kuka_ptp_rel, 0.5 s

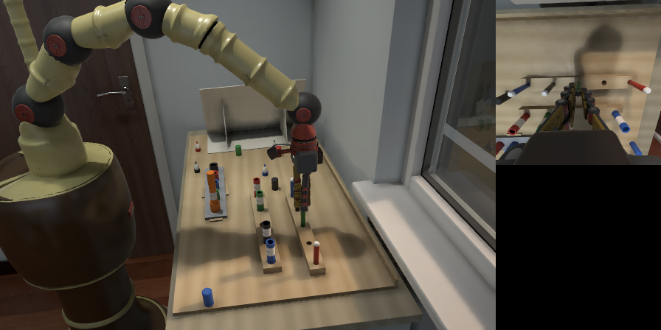R joints 16 41 25 64 0 51 -16, 725 -191 116, 0 0 -100, 0 -100 0, 12. Torso joints 274. Base. Camera 526 -1025 732, 6 87 -49, 99 -10 -7

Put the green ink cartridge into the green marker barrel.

PTP_REL {A1 -0.22, A2 -5.36, A3 -1.67, A4 2.01, A5 -0.02, A6 5.01, A7 0.25}
GRIP(7.1)
